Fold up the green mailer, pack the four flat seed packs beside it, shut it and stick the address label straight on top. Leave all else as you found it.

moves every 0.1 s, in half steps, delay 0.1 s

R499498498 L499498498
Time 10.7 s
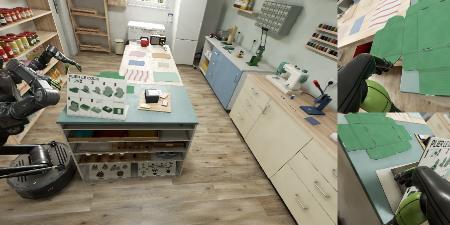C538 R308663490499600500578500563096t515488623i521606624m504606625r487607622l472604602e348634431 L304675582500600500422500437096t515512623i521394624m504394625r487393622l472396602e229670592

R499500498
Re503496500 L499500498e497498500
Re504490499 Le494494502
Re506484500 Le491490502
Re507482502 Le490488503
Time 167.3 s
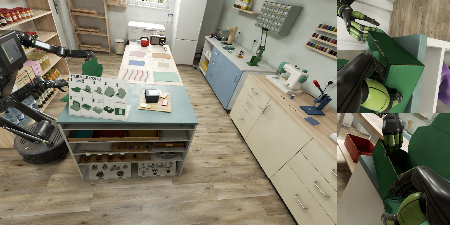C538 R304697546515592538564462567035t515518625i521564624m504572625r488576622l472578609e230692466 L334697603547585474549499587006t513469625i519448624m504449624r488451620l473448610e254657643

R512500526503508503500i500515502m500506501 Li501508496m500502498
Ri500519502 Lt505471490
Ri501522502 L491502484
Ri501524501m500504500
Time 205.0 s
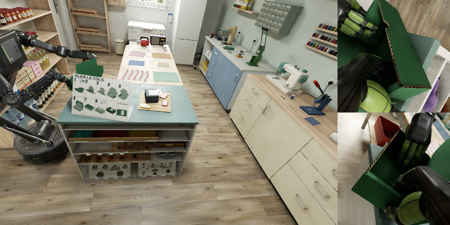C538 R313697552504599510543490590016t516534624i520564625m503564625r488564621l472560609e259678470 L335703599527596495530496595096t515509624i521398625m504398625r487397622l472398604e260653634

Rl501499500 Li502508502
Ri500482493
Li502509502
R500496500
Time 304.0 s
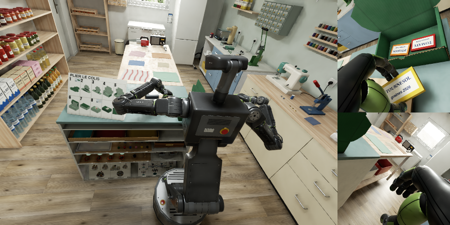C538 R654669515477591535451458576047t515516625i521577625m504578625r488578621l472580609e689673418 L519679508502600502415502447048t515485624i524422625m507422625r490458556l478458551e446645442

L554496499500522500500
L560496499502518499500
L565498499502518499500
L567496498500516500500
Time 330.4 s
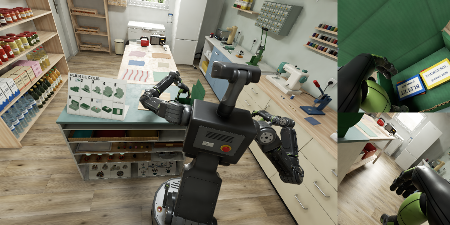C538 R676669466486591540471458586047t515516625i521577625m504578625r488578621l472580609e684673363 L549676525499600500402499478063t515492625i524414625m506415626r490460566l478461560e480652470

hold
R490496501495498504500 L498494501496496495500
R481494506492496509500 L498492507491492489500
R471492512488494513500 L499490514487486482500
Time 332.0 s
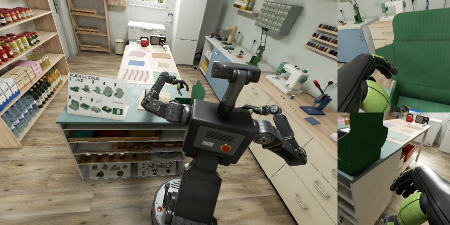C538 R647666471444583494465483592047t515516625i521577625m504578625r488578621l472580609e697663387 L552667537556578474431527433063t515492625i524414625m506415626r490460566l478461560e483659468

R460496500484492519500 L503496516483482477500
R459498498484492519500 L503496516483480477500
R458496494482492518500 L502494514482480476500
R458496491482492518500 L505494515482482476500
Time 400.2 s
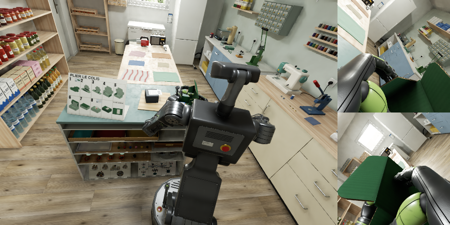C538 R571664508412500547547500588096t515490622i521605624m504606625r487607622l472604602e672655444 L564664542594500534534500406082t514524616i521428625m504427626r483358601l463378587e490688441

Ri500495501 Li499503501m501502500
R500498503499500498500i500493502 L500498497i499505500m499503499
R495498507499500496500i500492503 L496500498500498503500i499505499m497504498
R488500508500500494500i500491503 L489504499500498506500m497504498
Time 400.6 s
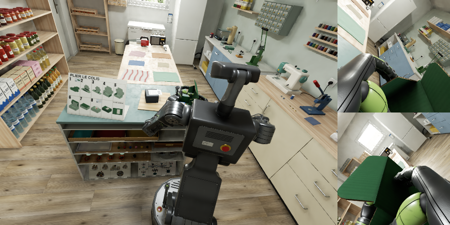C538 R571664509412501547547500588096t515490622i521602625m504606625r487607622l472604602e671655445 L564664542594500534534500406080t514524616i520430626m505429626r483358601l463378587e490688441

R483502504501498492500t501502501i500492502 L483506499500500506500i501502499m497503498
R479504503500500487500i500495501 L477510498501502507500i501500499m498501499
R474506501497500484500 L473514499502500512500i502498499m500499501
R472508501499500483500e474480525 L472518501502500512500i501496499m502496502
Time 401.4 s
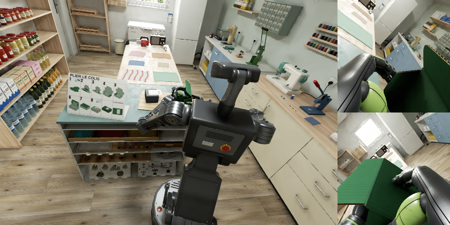C538 R561668510415520549548490587096t517489623i521597627m504606625r487607622l472604602e661650453 L553671542593514534534506406084t514524616i522425625m506426627r483358601l463378587e477681440

R479516497501502483500t498503500 L479526500500500513500i497507501m498502499
R482518497501504483500t498503500i499499500 L482528500502500512500i498509500m499501500
R485518497503504485500i499498500 L486526499501500510500i500509498
R486514496504502486500 L487522498499500508500i503501499
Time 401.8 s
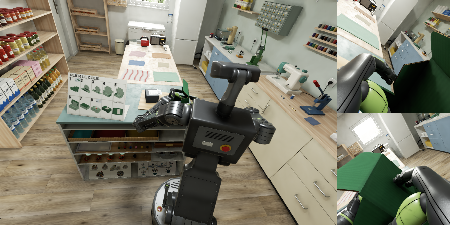C538 R556672510420530551549483586096t516491623i520600626m504606625r487607622l472604602e655650456 L549678543591522535533510406079t514524616i519431627m504429625r483358601l463378587e473678439

R490512498502502490500e484510503 L490516498501500507500i504494500
Rt498501500i500496501 Li505494500l499500500
R499502498499500498500i500495501 Li504494499
Li502495499
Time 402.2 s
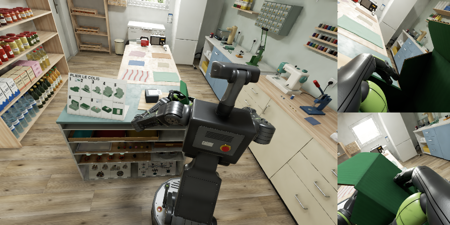C538 R555675510423534553549478585096t515491623i521601625m504606625r487607622l472604602e653651456 L547682543590525535533511406082t514525616i524427626m504429625r483358601l463378587e472677439

Ri499494501 Li498499499
Ri499493502 Li495505499
Ri499492502
Ri499492502 L503496497
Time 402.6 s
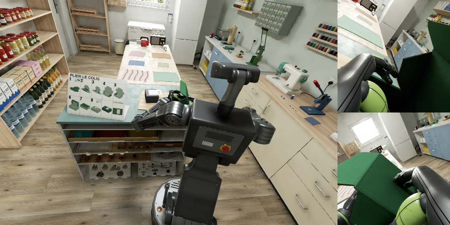C538 R555675510423535553549478585096t515490622i521600626m504606625r487607622l472604602e653651456 L547681543590525535533511406082t514524616i521425625m504429625r483358601l462378587e472677439

Ri499491502
hold
Rt499502501
hold
Ri500493501
hold
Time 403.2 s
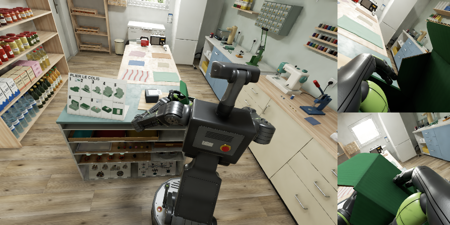C538 R555674510423534554549478584096t515490623i521599626m504606625r487607622l472604602e653651456 L547681543590525535533511406082t514524616i520427624m504429625r483358601l462378587e472677439

Rt500503500
Rt500502500i499492502
Rt500503501i499491502
Ri499492502
Ri499493501
hold
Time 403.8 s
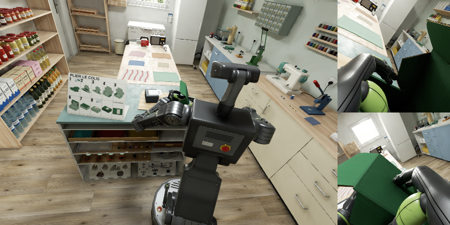C538 R555674510423534554549478584096t515490623i521599626m504606625r487607622l472604602e653651456 L547681543590525535533511406082t514524616i520427624m504429625r483358601l462378587e472677439

Ri499494501
Rt500502500
Ri499493502
hold
Ri499493501
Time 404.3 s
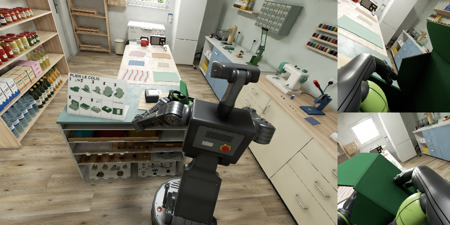C538 R555674510423535554549478584096t515491623i521599626m504606625r487607622l472604602e653651456 L547681543590525535533511406082t514524616i520427624m504429625r483358601l462378587e472677439

Rt500502501i500494501
Ri500496501
Ri500496501
Rt500502500
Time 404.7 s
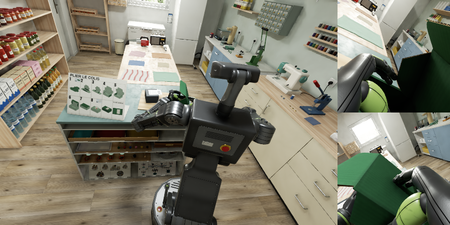C538 R555675510423535554549478584096t516491623i521600626m504606625r487607622l472604602e653651456 L547681543590525535533511406082t514524616i519427624m504429625r483358601l462378587e472677439

Ri499496500
Ri499497500
Rt499502500
Ri499494502
Ri499492502
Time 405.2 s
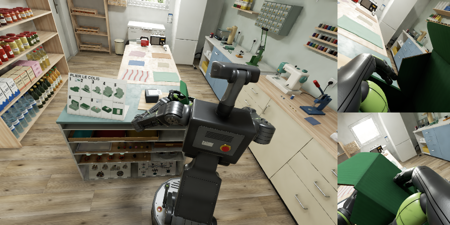C538 R555675510423535553549478585096t515491623i521601625m504606625r487607622l472604602e653651456 L547681543590525535533511406082t514524616i520427624m504429625r483358601l462378587e472677439

Ri499493501
Ri500495501
Ri500495501
hold
Ri500493502
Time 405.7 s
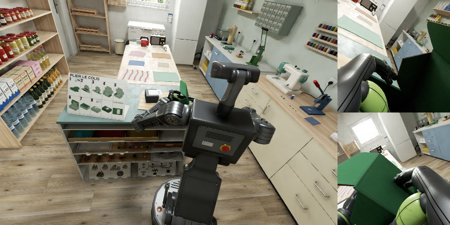C538 R555675510423535554549478584096t515491623i521599626m504606625r487607622l472604602e653651456 L547681543590525535533511406082t514524616i520427624m504429625r483358601l462378587e472677439

Ri499492502
Ri499493501
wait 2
Ri500492502
Ri500490502
hold
Rt500502501i499492502
Ri499492502
hold
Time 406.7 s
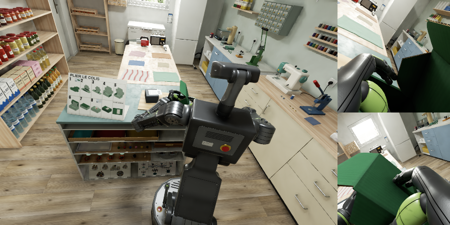C538 R555675510423535554549478584096t515490623i521599626m504606625r487607622l472604602e653651456 L547681543590525535533511406082t514524616i520427624m504429625r483358601l462378587e472677439

Ri500493501
Rt500502500i500494501
Ri500495501
Ri499495501
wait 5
R496500498499498498500i500495501e497508497 L503498497498502501500
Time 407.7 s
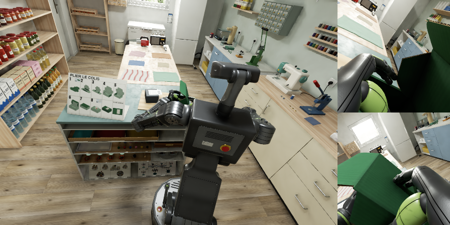C538 R555675510423535554549478584096t515490623i521599626m504606625r487607622l472604602e653651456 L547681543590525535533511406082t514524616i519427624m504429625r483358601l462378587e472677439

R492502499 L502500496495502504500
R489504499499498496500e492514497 L500500497495502507500
R487504500498498494500 L500502497495504507500
R487504500498498494500e487514498 L500504497492504506500
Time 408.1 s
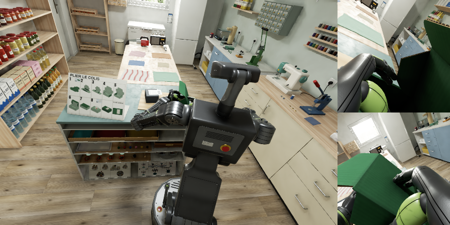C538 R554675510424537554548477584096t515491623i521600626m504606625r487607622l472604602e652654455 L546682543590529533531509406082t514524616i519427624m504429625r483358601l462378587e470674440

R486506502499498493500i499494501 L500504497492504506500
R484508500499498493500e487516498 L500506497494504508500
R486508499498498494500i499492502e488518495 L499506498492504509500
R486506499498498494500t501501500i499491502e489516496 L500506500492504506500
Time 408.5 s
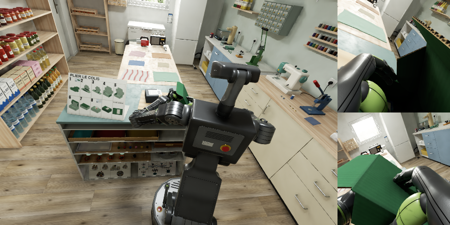C538 R552676511426541554547474584096t515491623i521600625m504606625r487607622l472604602e650656455 L545684543589535529529506405082t514524616i519427624m504429625r483358601l462378587e468671442

R487506498498496494500m500501500 L500504500494504505500
R490506498t502501500e492514494 L502502499497504505500
R490504498497498497500 L502498499498504504500
Re495510497 L503496497
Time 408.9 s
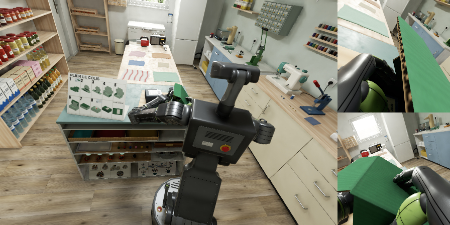C538 R550678511428544554546472584096t515490622i521600626m504607625r487607622l472604602e648659454 L545686543588541525526502404081t514524616i519427624m504429625r483358601l462378587e465666445

Rm500499501
L504494499500500500500
hold
hold
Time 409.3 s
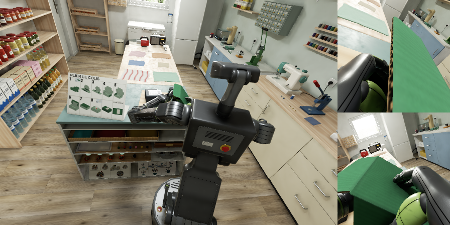C538 R550678511429545554546472584096t515490622i521600626m504607626r487607622l472604602e647660453 L545686543588541524526501403081t514524616i519427624m504429625r483358601l462378587e465666445

Rt501501501m500498500
hold
hold
Ri498492502
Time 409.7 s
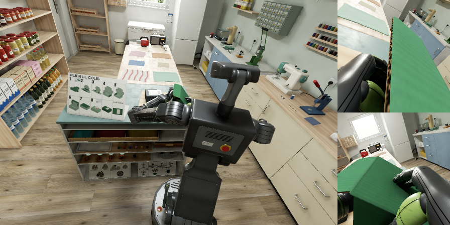C538 R550678511429545554546472584096t516489623i521600626m504607625r487607622l472604602e647660453 L545686543588542524526501403081t514524616i519427624m504429625r483358601l462378587e465666445

hold
Rm500498500
Rt501502500i499492501
Ri499493501
Ri499494501
hold
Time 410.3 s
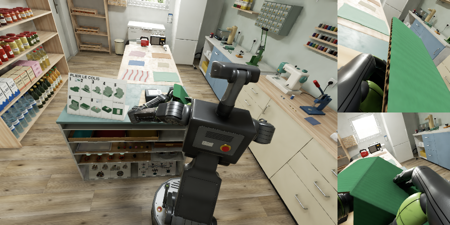C538 R550678511429545554546472584096t516490622i520600626m504607625r487607622l472604602e647660453 L545686543588542524526501403081t514524616i519427624m504429625r483358601l462378587e465666445

Ri499493502
hold
hold
Ri500493501
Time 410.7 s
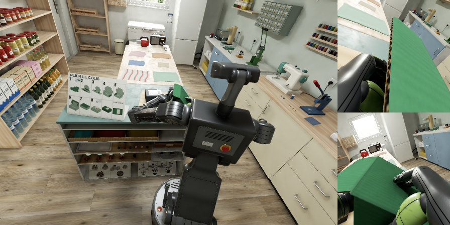C538 R550678511429545554546472584096t516490622i520600626m504607625r487607622l472604602e647660453 L545686543588542524526501403081t514524616i519427624m504429625r483358601l462378587e465666445

Rt500502501i500494501
Ri500495501m500498501
hold
Rt500502500
Rm500497501
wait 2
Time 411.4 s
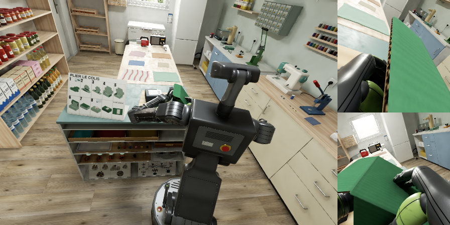C538 R550678511429545554546472584096t516490623i521600626m504607625r487607622l472604602e647660453 L545686543588542524526501403081t514524616i519427624m504429625r483358601l462378587e465666445

hold
hold
Rm500496501
hold
Rt499502501
hold
hold
Rt499502500
hold
hold
Rm500496501
hold
Ri499495501m500495501
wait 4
Rt500502500i499494501
hold
hold
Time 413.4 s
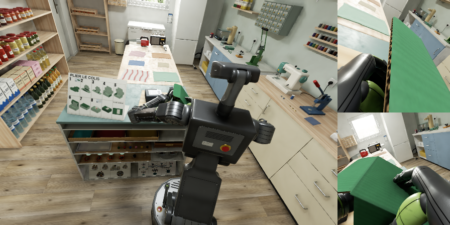C538 R550678511429545554546472584096t515490622i520600626m504607625r487607622l472604602e647660453 L545686543588542524526501403081t514524616i519427624m504429625r483358601l462378587e465666445

Ri500493502
Ri500492502
hold
Ri499493501m500495500
hold
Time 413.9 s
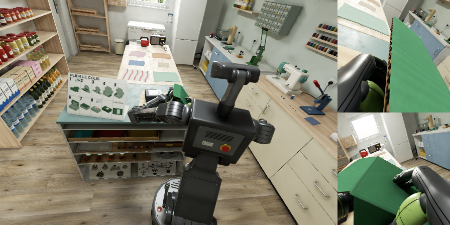C538 R550678511429545554546472584096t516491622i521600626m504607625r487607622l472604602e647660453 L545686543588542524526501403081t514524616i519427624m504429625r483358601l462378587e465666445

hold
Rm500495501
Ri500493502
Ri500492502
Ri500491502
hold
Ri499492501
hold
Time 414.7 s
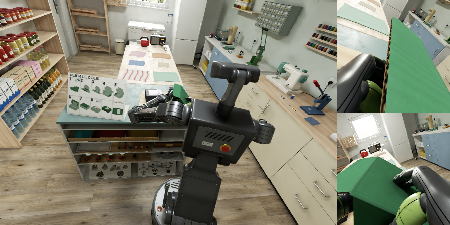C538 R550678511429545554546472584096t516491622i521599626m504606625r487607622l472604602e647660453 L545686543588542524526501403081t514524616i519427624m504429625r483358601l462378587e465666445

hold
hold
Rm500496502 L503492497
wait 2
Rm499496501
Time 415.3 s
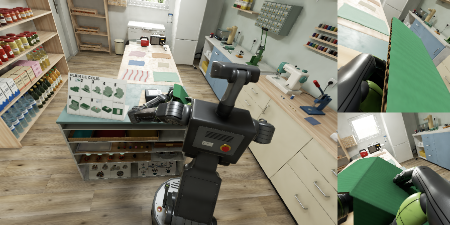C538 R550678511429545554547472584096t516491622i521599626m504606626r487607622l472604602e647660453 L545686543588542524526501403081t514524616i519427624m504429625r483358601l462378587e465666445

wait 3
L502492499
L490484498
Rm500497500 L476474497
L459460495505504503500
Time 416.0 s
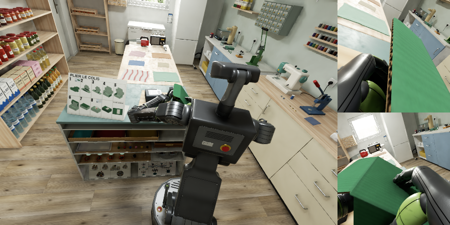C538 R550678511429545554546472584096t515491622i521599626m504606626r487607622l472604602e647660453 L543685543588541524526501403081t514524616i519427624m504429625r483358601l462378587e463663445

L452454493509508508500
L457462492511508509500
L471474491509506508500
L479480491509506508500
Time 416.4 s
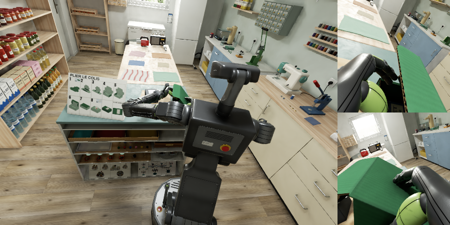C538 R550678511429545554546472584096t515491622i521598626m504606625r487607622l472604602e647660454 L534677542587544523522508403081t514524616i520428624m504429625r483358601l462378587e456651444

L479480491509506508500
L474478494509506508500
Rt501501500 L468472490511508509500
L464464489513512512500
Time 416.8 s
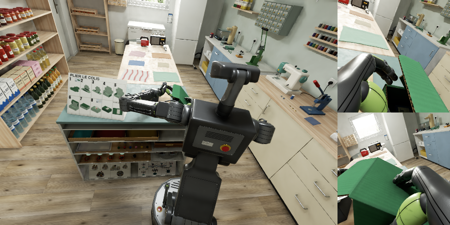C538 R550678511429545553546472585096t515491622i521597626m504606625r487607622l472604602e647660453 L527673541585548523517517403081t514524616i520428624m504429625r483358601l462378587e451642442

Rm499498500 L464464486516512513500
Rt502501501i500494502 L471466488515510511500
L482476492509508508500
Ri500494501 L493486495
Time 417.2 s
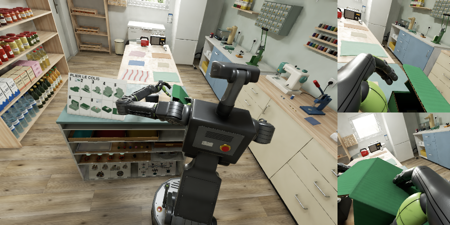C538 R550678511429546553546472585096t515490622i521597627m503605625r487607622l472604602e647660453 L520666538582553521507527404081t514524616i520428624m504429625r483358601l462378587e449643437

Rm500499501
Ri500496500
Ri500496501
Ri500495501m501500500
hold
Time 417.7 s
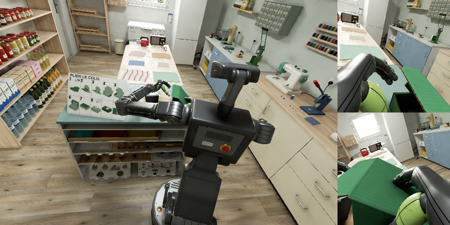C538 R550678511429546553545472585096t516490623i521596627m504605626r487607622l472604602e647660453 L519666538582553521506528404081t514524616i520428624m504429625r483358601l462378587e449643437

Ri499497500 L502500499
Rt500502500i499497501
Ri499496501
Ri499496501m500501500
Ri499498500
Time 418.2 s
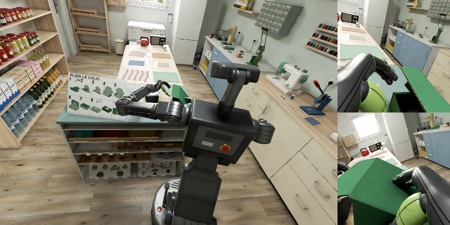C538 R550679511428546553545473585096t515491622i520598626m504606626r487607622l472604602e647660453 L519666538582553521506528404081t514524616i520428624m504429625r483358601l462378587e450644437

Ri499499500
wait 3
Rt501501500i500499500 L500486494504504505500t500496502i502490501m501493500r500509508l502507507
L501474492508510509500t503478509i504481501m502480500r503560519l509550517
L502462487512514514500t503476508m502482500r506595492l515578494
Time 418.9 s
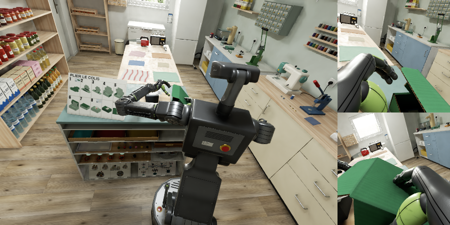C538 R550679511428546553545473585096t515491622i520599626m504607625r487607621l472604602e647660453 L519663537581556519502531405083t515518620i522418625m505420626r484378615l466395600e449643436

L504454486517518517500r507582453l513566461
L504452486518520518500t499490501
Rm499499500 L505456488517520517500r501506473l501505478
Ri500497501 L508460488517520517500r500500493
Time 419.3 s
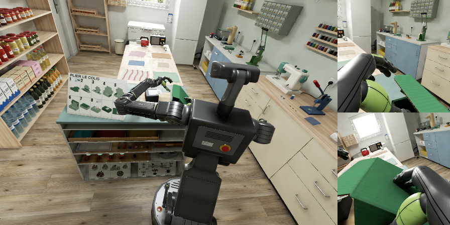C538 R550678511428545553545473585096t515491622i520599626m504607625r487607621l472604602e647660453 L520654535575564516484542411073t516498625i524409625m506409625r490460569l479461561e449642437

L511466488517520517500l500500498e506496513
Rt502501501 L512474490517520517500
Rt502501500 L514480488516522515500
L514484488513524515500
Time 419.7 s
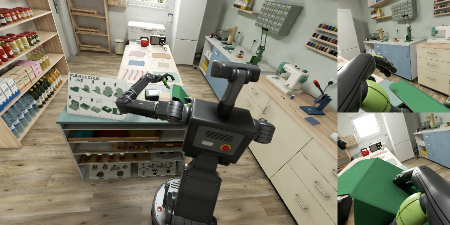C538 R550678511428545553545473585096t516490622i521598626m504607625r487607622l472604602e647660453 L522649533569571513464549421073t516497625i524409625m506409625r490460566l478461560e451642440

Ri500498500m500499500 L512484490515524514500
L515486490515524514500
Rt500501501 L518486490515526514500
Ri500496501m501499500 L521486490513526512500
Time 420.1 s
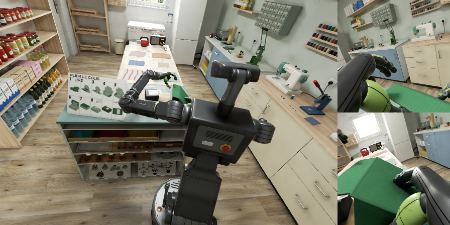C538 R550678511428545553545473585096t516490622i521599626m504606625r487607621l472604602e647660453 L524647531563577508445552435073t516497625i524409625m506409625r490460566l478461560e454644446

Ri500495502 L522488489513524512500
Rt500502500 L523488490515524514500
Ri500497500 L523490490515524514500
Ri500499500m499500500 L525492492515524514500
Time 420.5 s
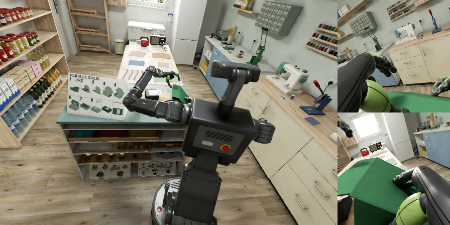C538 R550678511428545553545473585096t516490622i521598627m505606625r487607622l472604602e647660453 L529645529556583506429552452073t516497625i524409625m506409625r490460566l478461560e459646452

Ri500501499 L526494491513526515500
Ri500503499 L528494489512526514500
Ri500505498 L532494488513524512500
Ri500506498 L538502489515524511500
